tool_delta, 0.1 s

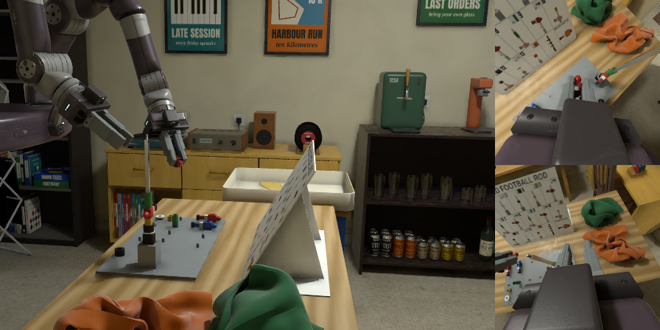R -250 150 981, 77 61 -17, -22 0 -98, 26. L -168 225 1184, 34 76 -55, -85 0 -53, 17. Base. Camera 466, 0 20 98, 100 -2 0

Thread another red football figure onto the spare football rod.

R500500500 L524516483487500514493 B500500500
